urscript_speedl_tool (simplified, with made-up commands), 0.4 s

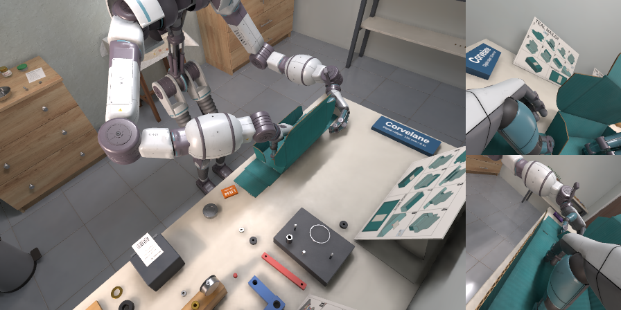R 119 886 740, 11 99 -9, 70 -2 71, 106, tips 17 -4 154, 28 120 155, 6 123 155. L 311 870 852, -64 40 -65, -71 0 70, 42, tips 21 -27 153, 30 -89 155, 6 -89 155. Base. Camera 907, -8 77 63, 99 10 0

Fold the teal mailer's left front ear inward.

right: speedl(in_tool([0.000, 0.000, 0.000, 0.00, 0.00, 0.00]), a=5)
right: rq_move(20)
right: set_thumb([0.000, 0.000, 0.000])
right: set_index([0.000, 0.000, 0.000])
right: set_middle([0.000, 0.000, 0.000])
left: speedl(in_tool([-0.005, 0.051, -0.026, 0.00, 0.00, 0.00]), a=5)
left: rq_move(166)
left: set_thumb([0.000, 0.000, 0.000])
left: set_index([0.000, 0.000, 0.000])
left: set_middle([0.000, 0.000, 0.000])
set_base([0.000, 0.000, 0.000])
